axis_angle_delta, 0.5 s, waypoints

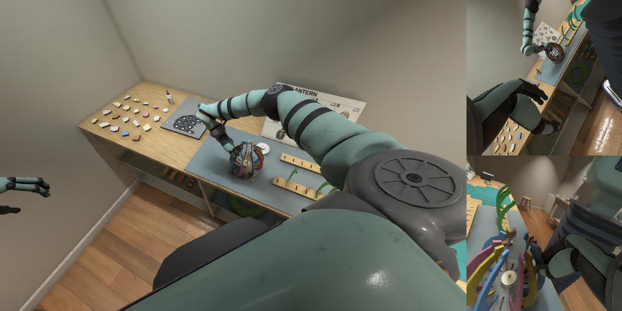R 408 -208 162, -10 -39 -91, -99 11 6, 1, tips 13 33 105, 18 46 106, 3 47 105. L 383 367 334, 0 -2 -100, -34 94 -2, 46, tips 12 -10 104, 18 -69 106, 3 -69 106. Base. Head -25 55. Camera 59 -29 709, 52 -24 -82, -42 -91 0

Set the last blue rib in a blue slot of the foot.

right position: 0.0 0.0 -1.0; rotation: 0.00 -0.32 -0.95 0.9; gripper: 0.4; thumb: 0.0 -0.1 0.0; index: 0.0 0.2 0.0; middle: 0.0 0.2 0.0
left position: 0.0 0.0 0.0; gripper: 4.6; thumb: 0.0 0.0 0.0; index: 0.0 0.0 0.0; middle: 0.0 0.0 0.0
base: 0.0 0.0 0.0
